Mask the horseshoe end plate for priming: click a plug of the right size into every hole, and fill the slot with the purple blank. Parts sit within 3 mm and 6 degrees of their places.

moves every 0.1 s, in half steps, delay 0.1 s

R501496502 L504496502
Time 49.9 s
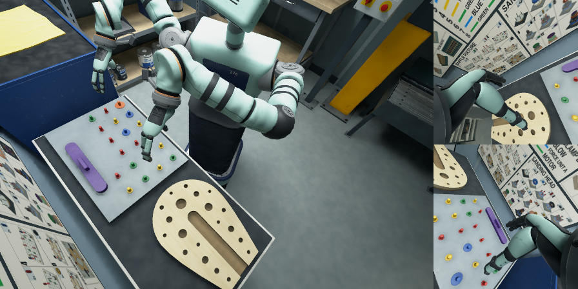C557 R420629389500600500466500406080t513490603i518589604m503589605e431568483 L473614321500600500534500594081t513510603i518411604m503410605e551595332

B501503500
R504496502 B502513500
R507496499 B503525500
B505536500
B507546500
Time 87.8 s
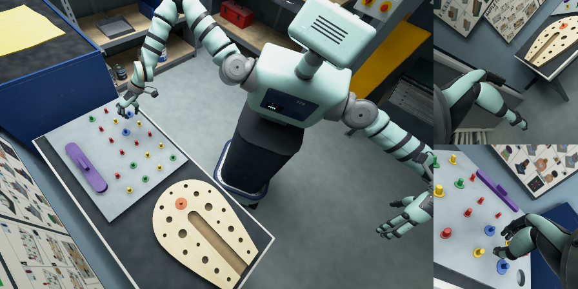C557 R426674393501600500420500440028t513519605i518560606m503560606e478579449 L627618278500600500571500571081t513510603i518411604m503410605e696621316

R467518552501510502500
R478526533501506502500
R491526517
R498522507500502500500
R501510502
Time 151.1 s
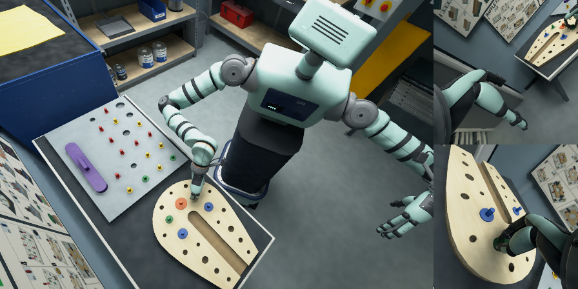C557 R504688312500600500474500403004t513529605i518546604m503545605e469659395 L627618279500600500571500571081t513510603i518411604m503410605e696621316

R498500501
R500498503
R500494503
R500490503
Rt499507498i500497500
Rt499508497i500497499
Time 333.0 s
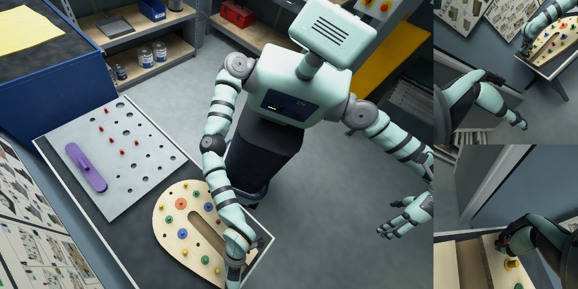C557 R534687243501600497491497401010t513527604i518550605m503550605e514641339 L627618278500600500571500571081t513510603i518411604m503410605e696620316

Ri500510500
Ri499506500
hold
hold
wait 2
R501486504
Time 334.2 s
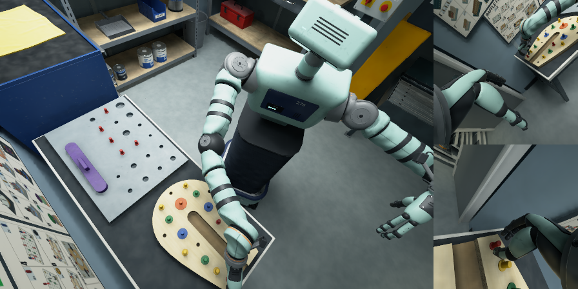C557 R534680244501600497490497401028t513519604i517560605m503559605e510639339 L627618278500600500571500571081t513510603i518411604m503410605e696620316

R457464552500508500500
R442476566502510499500
R437488572502510499500
R437496575502512499500
R437500578503512500500
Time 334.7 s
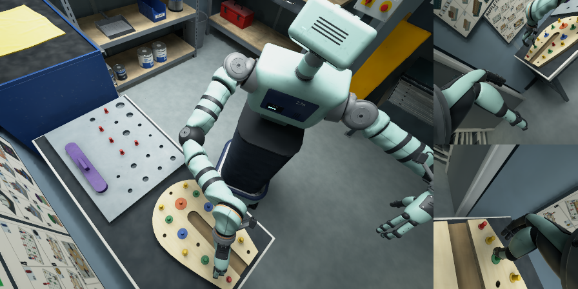C557 R522673257500600496483496401028t513519604i517560605m503559605e494643348 L627618278500600500571500571081t513510603i518411604m503410605e696620316

R439500581504512499500
R438498582504512499500
R438496582503512500500
R438498579502512499500
R437500578502514499500
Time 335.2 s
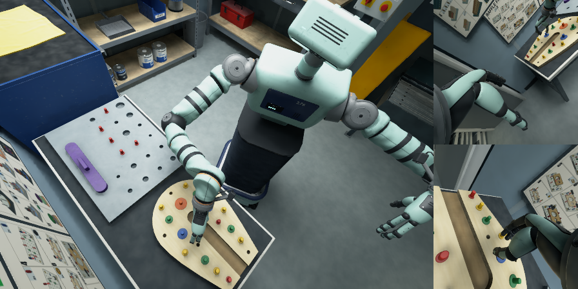C557 R506673279500600497472497404028t513519604i517560605m503559605e476648366 L627618278500600500571500571081t513510603i518411604m503410605e696621316

R437498578503514500500e452486571
R435496579503512500500
R435498576504512499500
R435498576504512499500
R438498577502512499500
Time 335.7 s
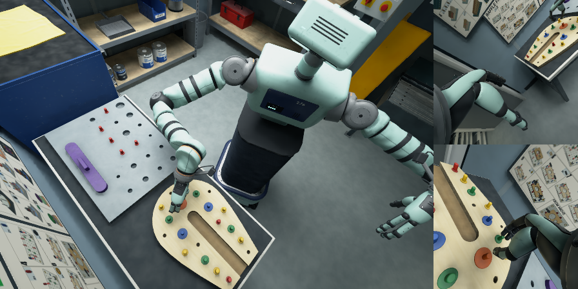C557 R488673300500600498461498408028t513519604i517560605m503559605e463644388 L627618278500600500571500571081t513510603i518411604m503410605e696621316

R438498577502512499500
R441500580503514500500
R442502581503514500500
R438502582503512500500
R433500580503512500500
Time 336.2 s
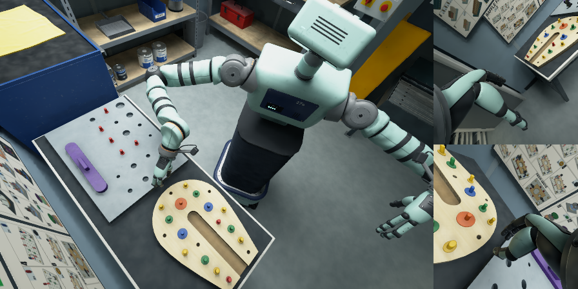C557 R470674323500600499449499414028t513519604i517560605m503559605e456630418 L627618278500600500571500571081t513510603i518411604m503410605e696621316

R435498576500512500500e504432576
R440496575500512500500e510432568
R443494576503512500500e516448566 Le500500500
R442494579503512500500e523492571 Le501498502
R442500581503514500500
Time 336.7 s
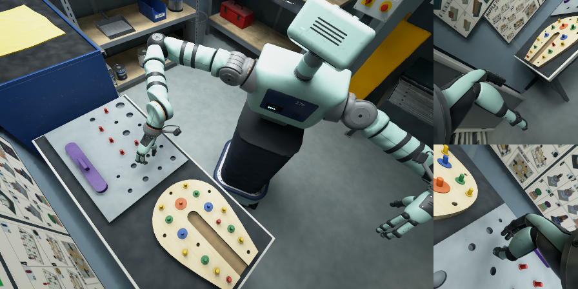C557 R453673344501600499440500420028t513519604i517560605m503559605e460617439 L627618278500600500571500571081t513510603i518411604m503410605e696620316

R439500581501514502500
R441506574501512502500
R448514566503510500500
R461522551503508500500
R473526537501506502500
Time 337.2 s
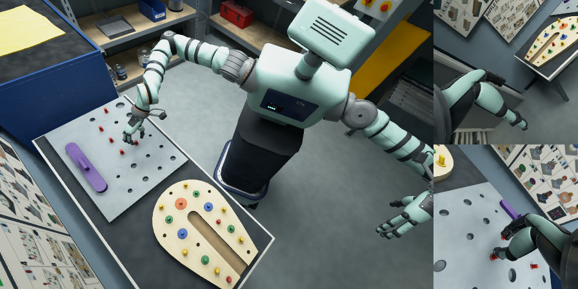C557 R439675362501600500433500426028t513519604i517560605m503559605e467624453 L627618279500600500571500571081t513510603i518411604m503410605e696620316

R485526520501504502500
R497522505
R501512502
hold
hold
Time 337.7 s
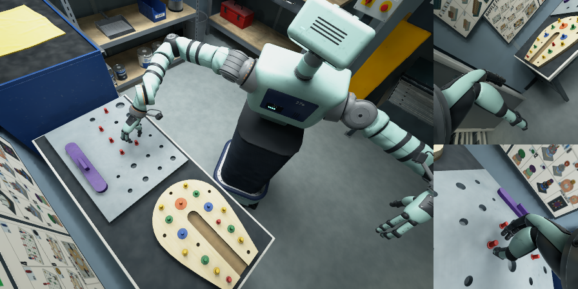C557 R435682367500600500430500428028t513519604i517560605m503559605e469628455 L627618278500600500571500571081t513510603i518411604m503410605e696620316

hold
R501496502
hold
R502496499
R503496498
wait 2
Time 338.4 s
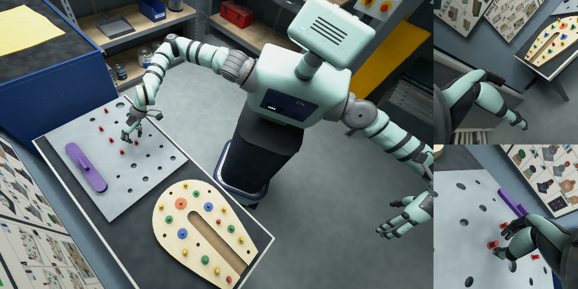C557 R435681366500600500430500428028t513519604i517560605m503559605e468628455 L627618278500600500571500571081t513510603i518411604m503410605e696620316

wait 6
R500502500
R499510498
R500514500
R503516500
R503518500
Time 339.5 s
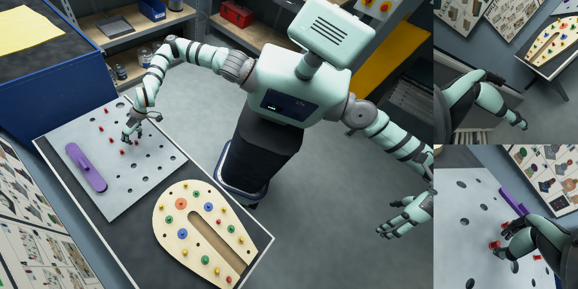C557 R435684366500600501430501428028t513519604i517560605m503559605e468629454 L627618278500600500571500571081t513510603i518411604m503410605e696620316

R503516500
R501510502
R502506503
hold
R501498502
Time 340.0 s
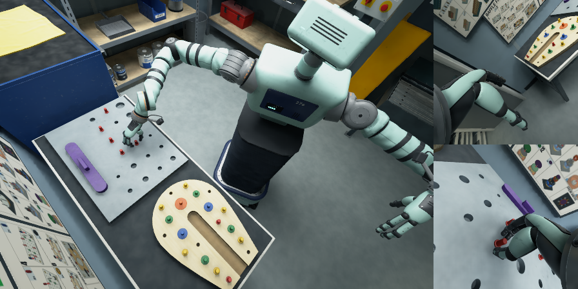C557 R435688366500600501430500428028t513519604i517560605m503559605e468631454 L627618278500600500571500571081t513510603i518411604m503410605e696620316

Rt500503500i500497500m500497500
Rt500505500i500495500m500495500
Ri500495500m500495500
Rt500504500i500495500m500495500
Rt500504500i500495500m500495500
Ri500495500m500494500
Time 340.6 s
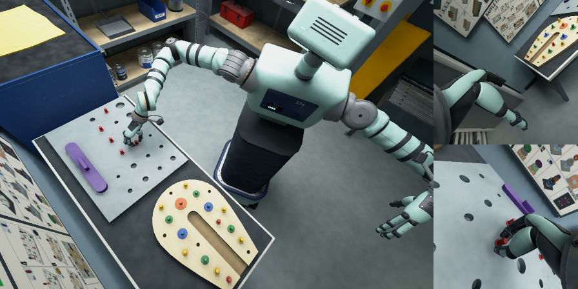C557 R435688366500600500430500428017t513524604i517554605m503553606e468632454 L627618278500600500571500571081t513510603i518411604m503410605e696620316

Rt499504500i500494500m500494500
Rt499504500i500494500m500494500
Rt500504500i500494500m500494500
Rt501500500
Rt501504498i500497498m500499498
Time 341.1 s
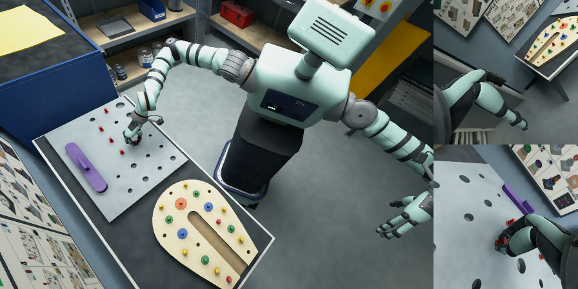C557 R435688366500600500430500428006t513528605i518547606m503546606e468632454 L627618278500600500571500571081t513510603i518411604m503410605e696620316

Rt501509497i500495497m500499498
hold
Rt500508498
Rt500505499i500496499
hold
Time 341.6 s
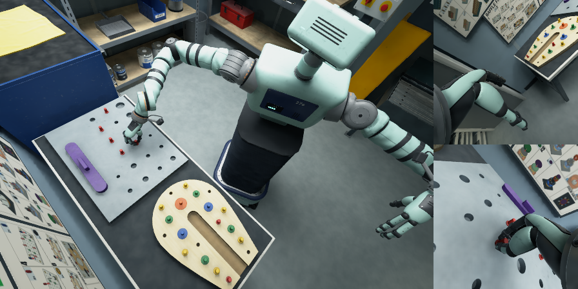C557 R435688366500600500430500428004t513529604i518546605m503546605e468632454 L627618278500600500571500571081t513510603i518411604m503410605e696620316

hold
R500490503i499497499
R500482503
R501478502
R501476502
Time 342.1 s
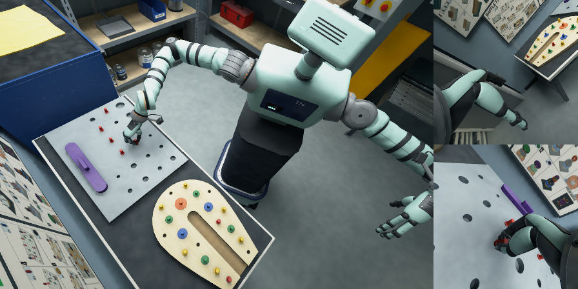C557 R435687366500600500430500428005t513529604i518546605m503546605e468631454 L627618278500600500571500571081t513510603i518411604m503410605e696620316

R500470500
R502464499
R509454493
R520446484500498500500
R540452466500492500500
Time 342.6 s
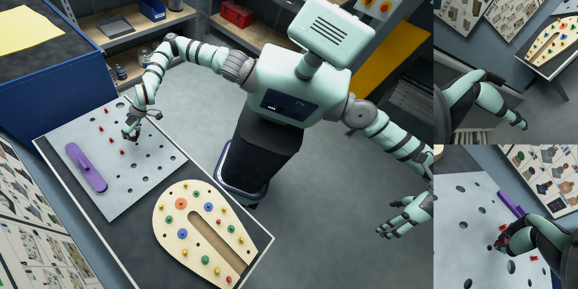C557 R436677364500600500431500428005t513529604i518546605m503546605e467625454 L627618279500600500571500571081t513510603i518411604m503410605e696620316

R558464447500490500500
R570478437500488500500
R577488437499486498500t500507498i500496499m501497499
R579492435499486498500i500495498
R577496437499486498500t500508498
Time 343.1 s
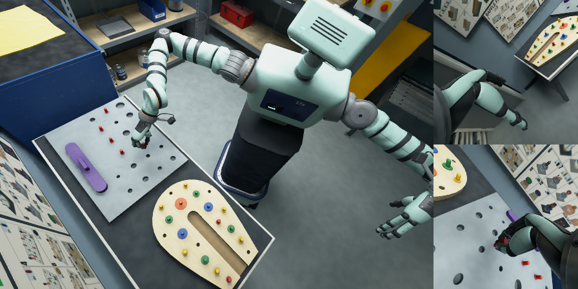C557 R454671349500600500439500421004t513529604i518546605m504546605e460612438 L627618278500600500571500571081t513510603i518411604m503410605e696620316

R563498451499490498500e488430420
R548498464499492498500e487506451
R545498467499492498500
R556498461499490498500
R570500450499488498500
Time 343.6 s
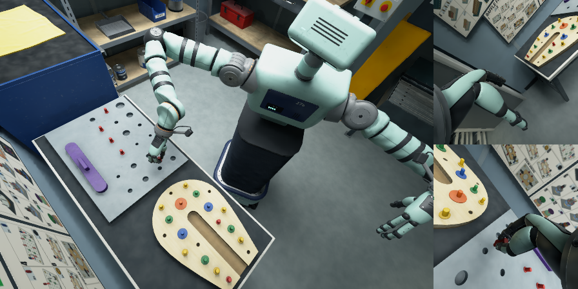C557 R469671336500600501446501416004t513529604i518546605m504546606e456616423 L627618278500600500571500571081t513510603i518411604m503410605e696620316

R577496437500486500500
R580494430500486500500
R578492431497486500500
R578490434497486500500
R579492435499486498500
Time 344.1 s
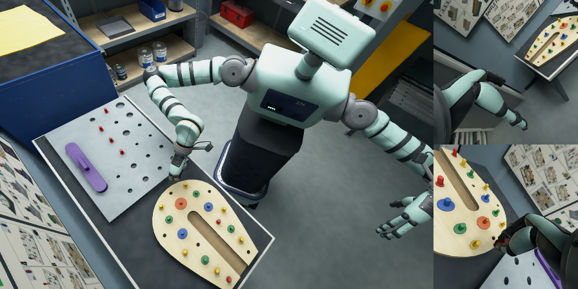C557 R488671319500600501456501410004t513529604i518546605m504546606e457633403 L627618278500600500571499571081t513510603i518411604m503410605e696620316

R580498437499486498500
R580500437498486501500
R579500438497488500500
R579498438499488498500
R579496438499486498500
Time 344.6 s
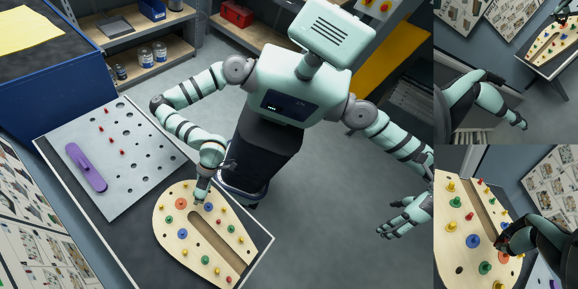C557 R512671299500600501469501405004t513529604i518546605m504546606e470643372 L627618278500600500571500571081t513510603i518411604m503410605e696620316

R577494437497486500500
R573494435497486500500
R573498435499488498500
R572500436499488498500
R569500436498486497500
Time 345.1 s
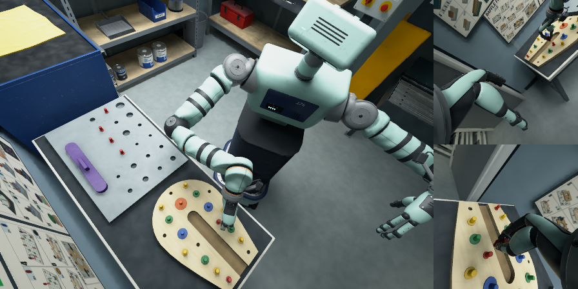C557 R532670282500600501480501402004t513529604i518546605m504546606e484644355 L627618278500600500571500571081t513510603i518411604m503410605e696620316

R566502432496488498500t501507497i499496499m500496498
R561510439497490500500
R554522450499490498500
R540530466498492497500
R519536485
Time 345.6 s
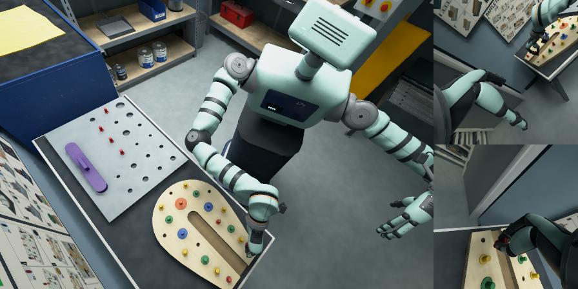C557 R550673265499600502492502400004t513530604i518546605m504546605e503642343 L627618278500600500571500571081t513510603i518411604m503410605e696620316

R505534496
R500526500
R498514501
hold
hold
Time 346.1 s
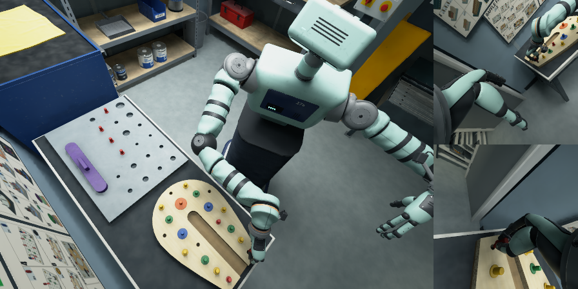C557 R553681262500600501494501400004t513530604i518546605m504546605e507645343 L627618278500600500571500571081t513510603i518411604m503410605e696620316

hold
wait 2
R497498502
R495498504
hold
hold
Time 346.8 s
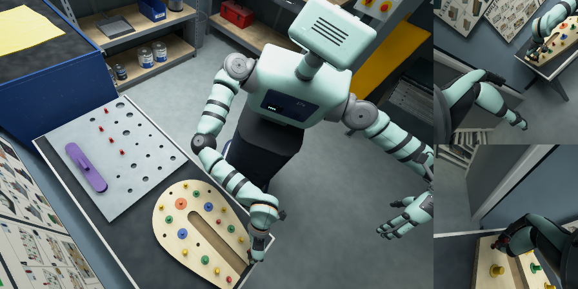C557 R553682262500600500493500400004t513530604i518546605m504546605e506646343 L627618278500600500571500571081t513510603i518411604m503410605e696620316

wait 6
R501498504493500501500
R499500506486500501500
R498502504488500501500
R500504503
R502510503
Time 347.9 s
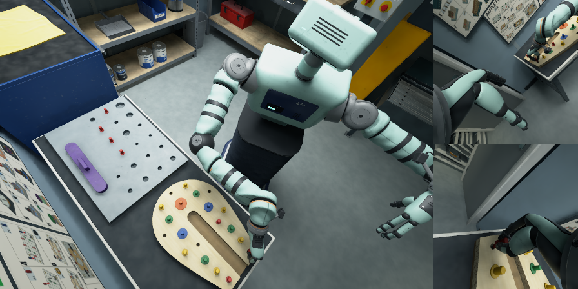C557 R553682262499600494493493400004t513530604i518546605m504546605e505648344 L627618278500600500571500571081t513510603i518411604m503410605e696620316

R502512503
R500512503
R498510504
R498508504
R498504504
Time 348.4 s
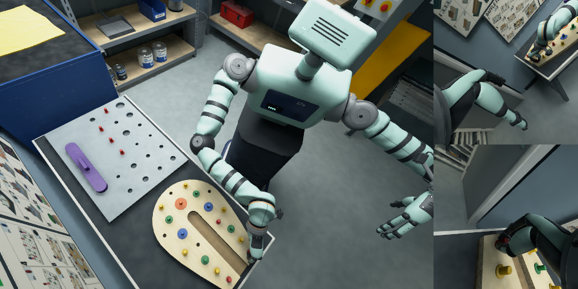C557 R553687263499600493494493400004t513530604i518546605m504546605e505649345 L627618278500600500571500571081t513510603i518411604m503410605e696620316

R500500503
hold
hold
hold
hold
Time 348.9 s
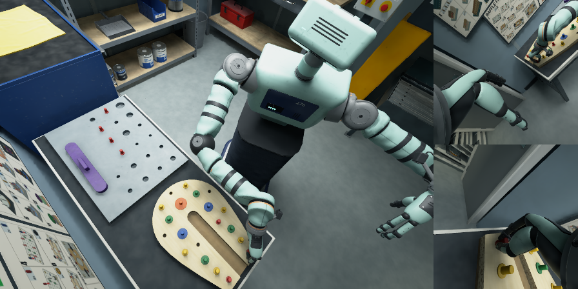C557 R553687263499600493493493400003t513530604i518546605m504546605e506650345 L627618278500600500571500571081t513510603i518411604m503410605e696620316

hold
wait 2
R500502503
R500504503
R500506503
R501508504t500506499
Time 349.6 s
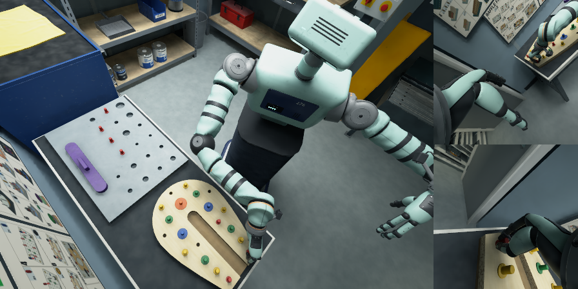C557 R553688262499600493493493400003t513530603i518546605m504546605e506650345 L627618278500600500571500571081t513510603i518411604m503410605e696620316

hold
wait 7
R500500503
R500496503
R500494503
R498492504
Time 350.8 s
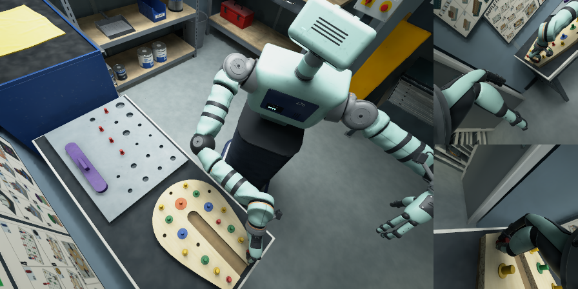C557 R553688262499600493493493400003t513530604i518546605m504546605e506650345 L627618278500600500571500571081t513510603i518411604m503410605e696620316

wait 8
Rt500503499i500497499m500497499
Rt500501500i500499500m500499500
Rt500499500i500501500m500501500
Rt500498500i500502500m500502500
Rt500498500i500502500m500502500
Rt500497500i500503500m500503500
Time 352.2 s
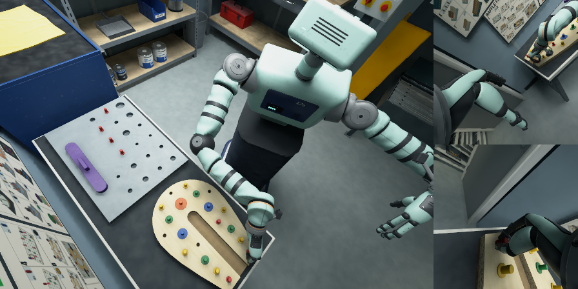C557 R553687263499600493493493400008t513528604i518548606m503549606e505650345 L627618278500600500571500571081t513510603i518411604m503410605e696620316

Rt500492500i500510499m500510499
Rt500491500i500511499m500511499
Rt500494500
Rm500503500
hold
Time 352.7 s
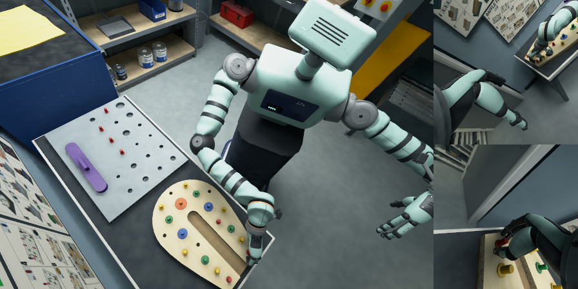C557 R553687263499600493493493400028t513519604i518560605m503559605e505650345 L627618278500600500571500571081t513510603i518411604m503410605e696620316

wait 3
R498488501
R500476503
R500466503
R498460504
R486454514500502500500
